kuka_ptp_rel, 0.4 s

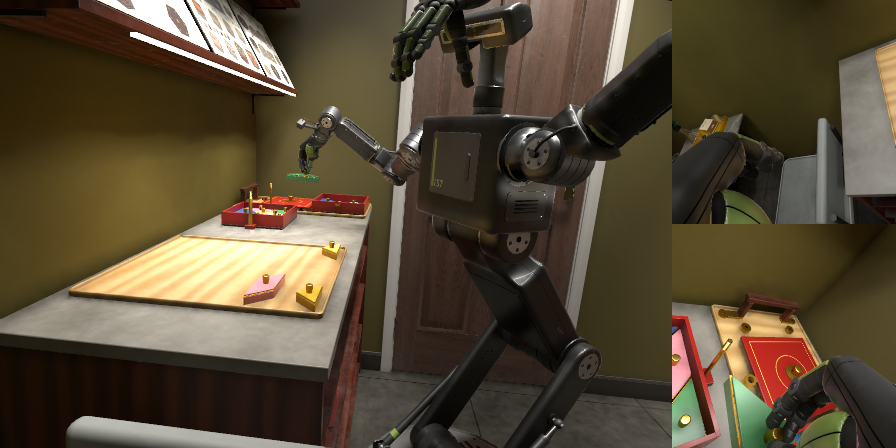R joints 133 119 -96 104 41 -99 45, 205 -716 1048, 2 -8 -100, 21 -97 8, 3, tips 14 37 124, 24 57 125, 6 54 125, -10 43 56, -22 42 51. L joints 7 130 38 113 122 -78 43, 341 253 1276, 0 0 -100, -100 0 0, 96, tips 15 12 123, 21 -106 124, 4 -106 125, -13 -107 122, -28 -104 102. Torso joints 405. Base. Camera 705 789 1196, -38 -90 -22, -93 38 4

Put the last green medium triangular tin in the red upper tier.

R: PTP_REL {A1 -1.85, A2 2.96, A3 7.27, A4 -8.50, A5 -5.16, A6 0.91, A7 -4.14}
R: GRIP(0.0)
L: PTP_REL {A1 -0.01, A2 0.02, A3 0.02, A4 -0.15, A5 0.05, A6 -0.08, A7 -0.11}
